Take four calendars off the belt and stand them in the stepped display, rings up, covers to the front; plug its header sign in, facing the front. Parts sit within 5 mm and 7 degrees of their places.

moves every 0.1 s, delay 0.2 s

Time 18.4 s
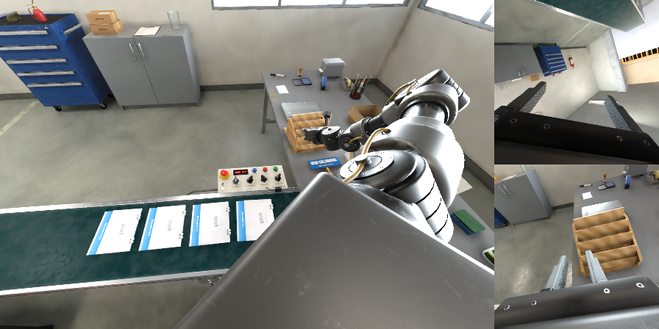C549 R572648435485550585598499518034e603558349 L361578286421522557441448438110e372605200 E454549

R500521500e500522500 L500521500e500522500
R500522499e500522500 L500522499e500522500
R500522499e500522500 L500522499e500522500
R500521500e500522500 L500521500e500522500
R500518500e502520499 L500518500e501523502
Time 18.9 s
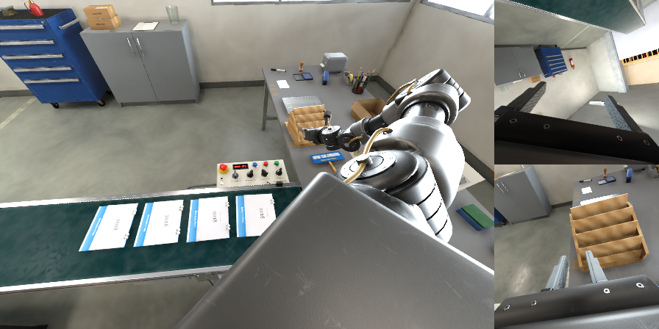C549 R572648435485550585598499518034e604558349 L361578286421522557441448438110e372606201 E454549

R500513500e503516498 L500513500e502521504
R500509499e502510498 L500509500e502515503
Le500505501
L500501499
hold
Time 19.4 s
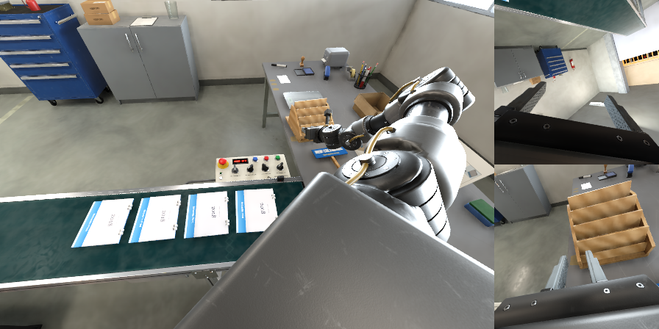C549 R572646435485550585598499518034e604557348 L361576287421522557441448438110e372607202 E454549

hold
hold
R500503503
R499506505
R497512509
R495517512
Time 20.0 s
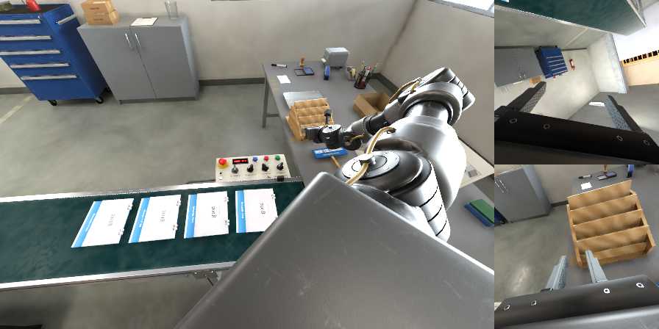C549 R572646435485550585598499518034e604558349 L361576286421522557441448438110e372607202 E454549

R495520515
R496520516
R497518515
R497514513
R497512510
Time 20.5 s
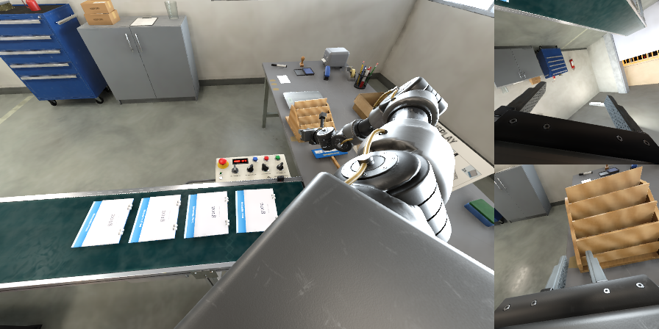C549 R570654441484550585598500518034e598565353 L361576286421522557441448438110e372607202 E454549

R497510509
R498508506
R499505504
hold
hold
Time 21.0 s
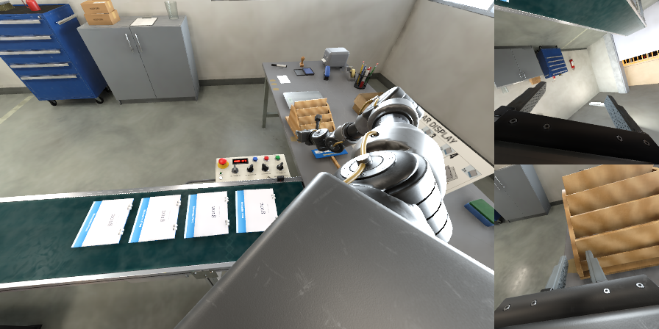C549 R569660447484550585598500518034e592572356 L361576286421522557441448438110e372607202 E454549

hold
hold
hold
R500501501500500500466
hold
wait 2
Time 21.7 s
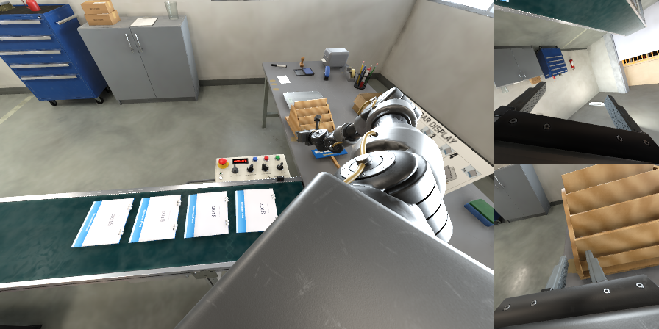C549 R569661447485550585598499518030e591573356 L361576286421522557441448438110e372607202 E454549

hold
R500501501
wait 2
R501501499500499500500
R502500497
R504500493500497500500
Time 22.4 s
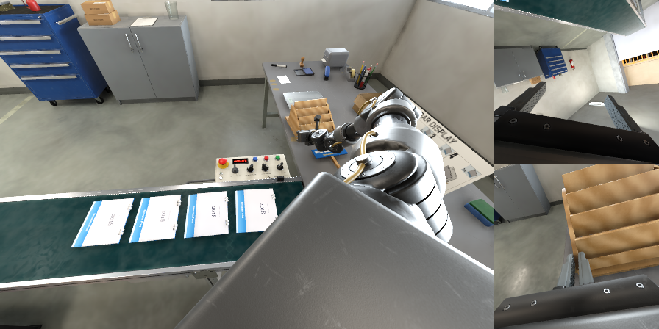C549 R569661447485550585598499518009e591573356 L361576286421522557441448438110e372607202 E454549

R506499488500496500500
R506499482500496500500
R504499479500497500500
R501499478500498500500
R499499478
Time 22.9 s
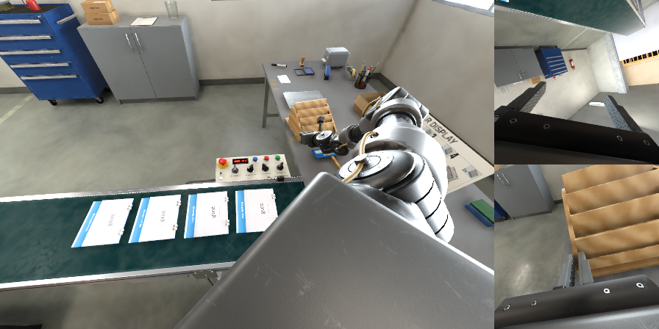C549 R570661443480550584597499523009e594571354 L361576286421522557441448438110e372607201 E454549

R497499481
R495498485
R495499489499502501500
R496499493
R497499495500502501500
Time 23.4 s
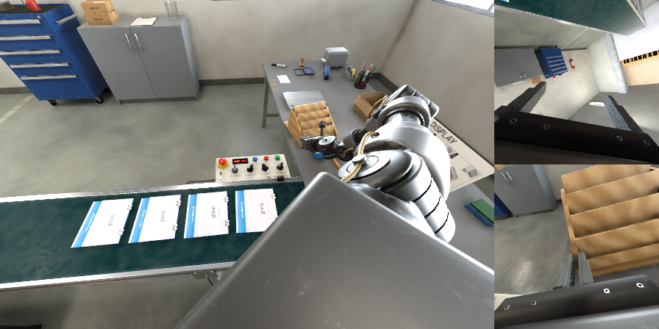C549 R569661435479550584597498526009e597569353 L361576286421522557441448438110e372607201 E454549

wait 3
R499499498
hold
hold
R500499499500500500500
hold
hold
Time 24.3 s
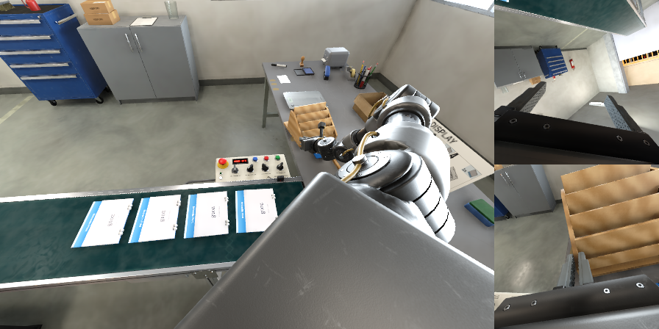C549 R568661434479549585597499524009e597569353 L361576286421522557441448438110e372607201 E454549

hold
R500499500500501500525
hold
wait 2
R500500500500500500500
hold
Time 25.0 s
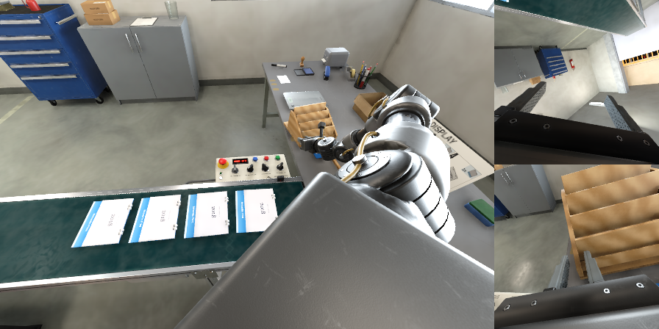C549 R569661434479549585597498524034e597569353 L361576286421522557441448438110e372607202 E454549

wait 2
R500497497
R499493495499501501500
R500488493
R501485492
R502483489499502501500
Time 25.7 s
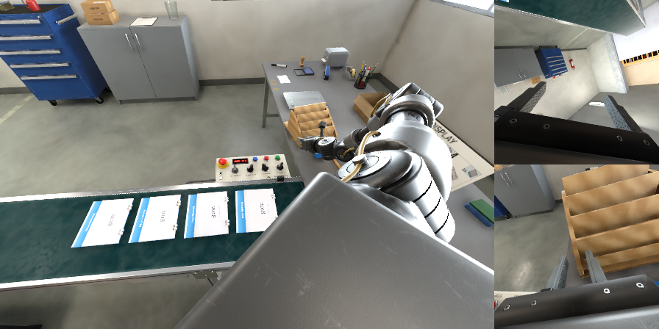C549 R568659433480550584597499524034e598568352 L361576286421522557441448438110e372607201 E454549

R501483487497503502506
R500483485495505504500
R500484484494507505500
R499488482492509507500
R499492482491511508500
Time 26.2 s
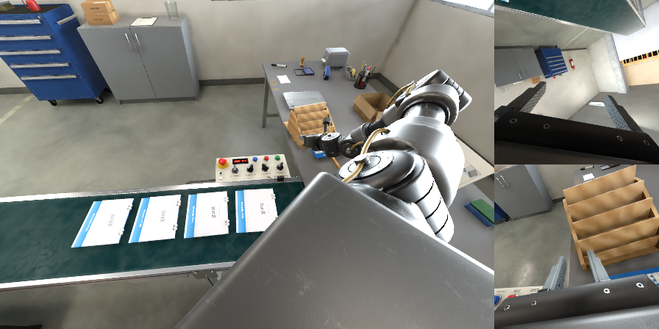C549 R569651426483553583598504518040e604559349 L361576286421522557441448438110e372607202 E454549

R498495481489512509500
R497496480488512509500
R497497479488512509500
R496498479488513509500
R494499480488513509500
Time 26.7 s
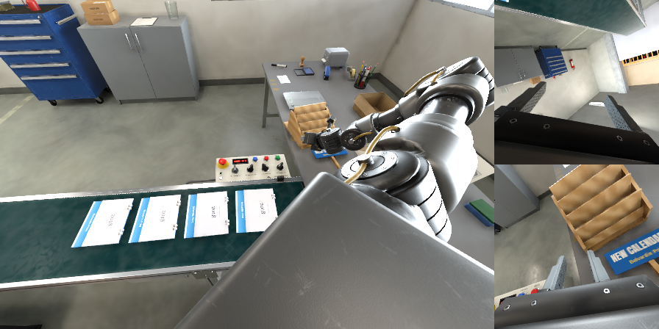C549 R568647417489565575598520496040e609551344 L361576286421522557441448438110e372607202 E454549

R493499479488513509500
R492499478488513509500
R491499477488513509500
R490499478488513509500
R490500477488513509500
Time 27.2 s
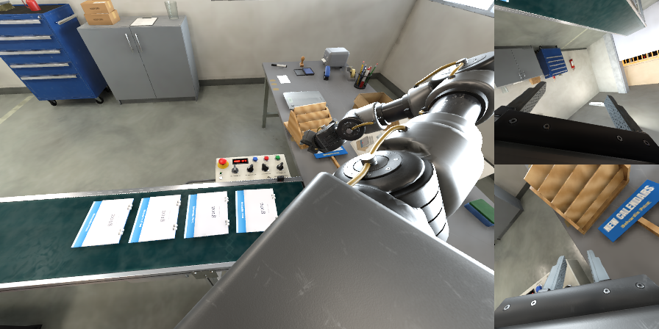C549 R565647407494576564591531472040e611547342 L361576286421522557441448438110e372607202 E454549

R489501477488513509500
R489502476487513509500
R488502476487513508500
R487502476487512508500
R485503476488512508500
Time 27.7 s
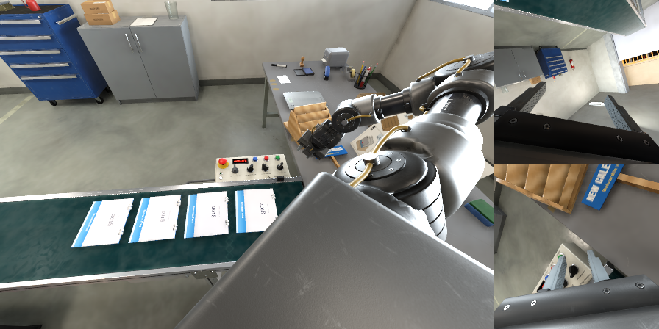C549 R560647396493587549576537446040e611546342 L361576286421522557441448438110e372607202 E454549

R484503476488513508500
R483504475487513508500
R483503474487513508500
R482504475488513508500
R481504475488513508500
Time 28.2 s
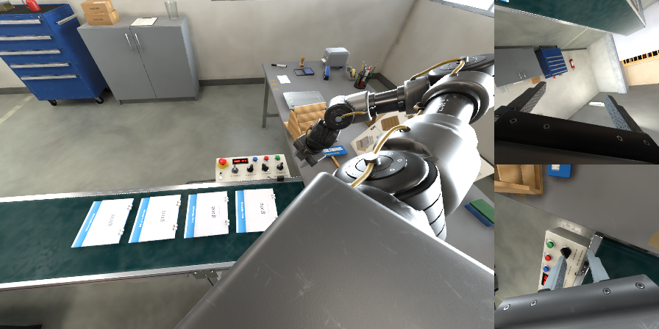C549 R552649382488595529554531421040e609548344 L361576286421522557441448438110e372607202 E454549

R479505474487513508500
R478505474487513508500
R476506473488513508500
R476507473488513508500
R476507474488512507500
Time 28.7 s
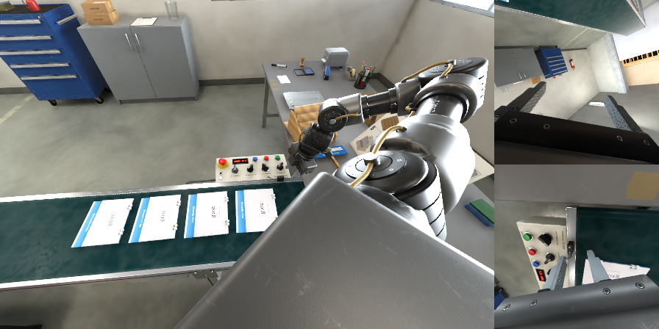C549 R541651369479597513530518406040e607550347 L361576286421522557441448438110e372607202 E454549

R477507476489511507500
R480506481492510505500
R485505485493508504500
R489503489495505503500
R493502492497503502500
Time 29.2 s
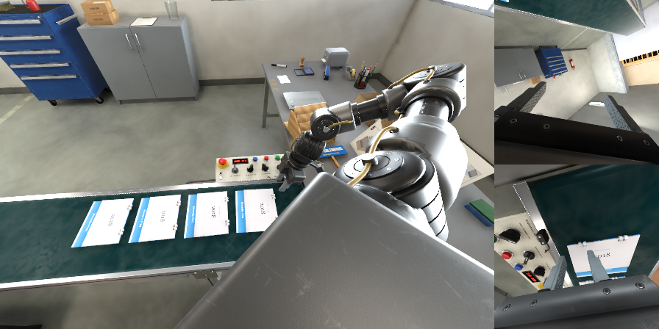C549 R530655358470595501509504400040e603554350 L361576286421522557441448438110e372607202 E454549

hold
hold
R499500500
hold
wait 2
R500502500
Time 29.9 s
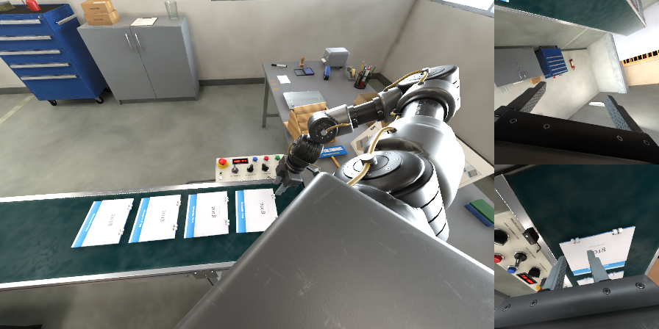C549 R527655355468595498505500400040e602556351 L361576286421522557441448438110e372607202 E454549

R500506500
R500512500
R500517500
R499521500
R498523499
R497521499
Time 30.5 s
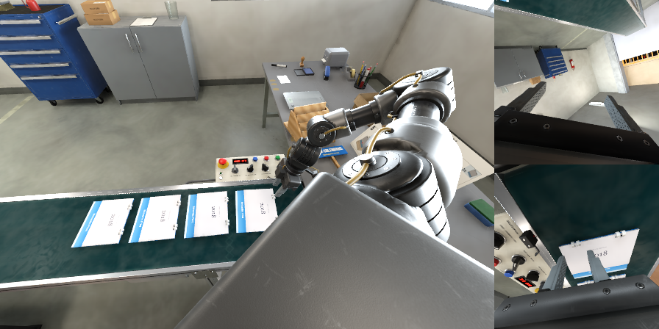C549 R527660355468595498505500400040e600558352 L361576286421522557441448438110e372607202 E454549

R496517499
R497512500
R498508500
R499504500e497499503
hold
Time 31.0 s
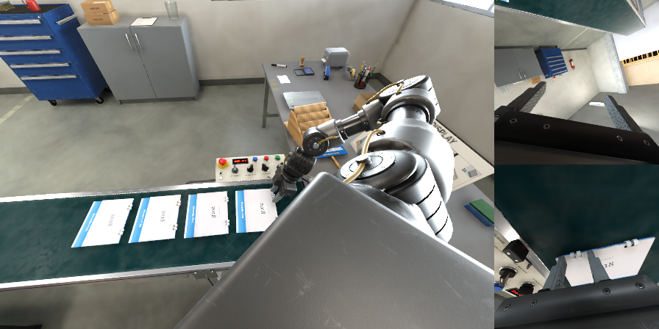C549 R526669355468595498505500400040e597564354 L361576286421522557441448438110e372607202 E454549

hold
hold
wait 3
R500504500500500500460
hold
hold
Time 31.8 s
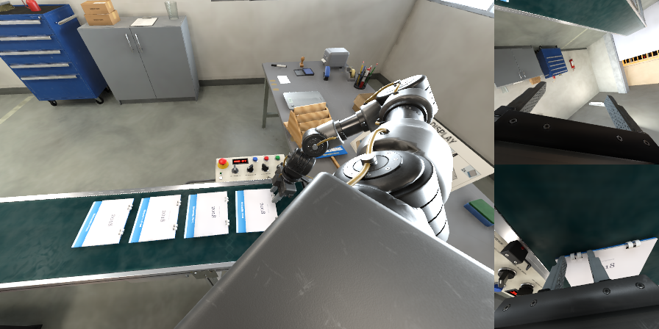C549 R526670355468595499505500400040e596564355 L361576286421522557441448438110e372607202 E454549

R500505501
hold
hold
hold
hold
R500501499
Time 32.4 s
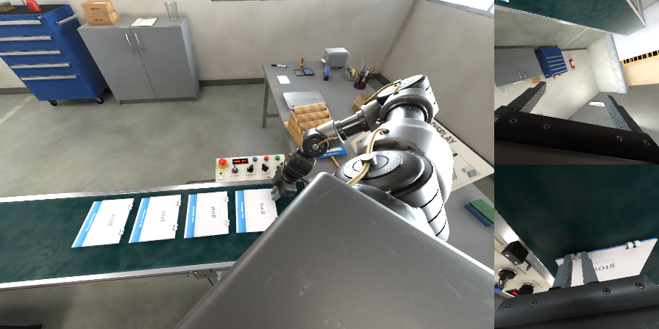C549 R526670355467595499505500400018e596564355 L361576287421522557441448438110e372607202 E454549

R500497499500500499500
R503491500500499498500
R506484501501498497500
R511478504502495496500
R517475506503493494500
R523474509504490493500
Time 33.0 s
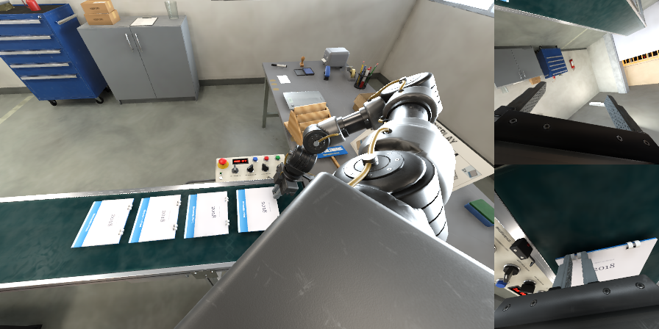C549 R528666355471596499507501400018e597562354 L361576286421522557441448438110e372607201 E454549

R526474510506487493500
R529475512506485493500
R532476513507484492500
R532478515507483492500
R530479516508483492500
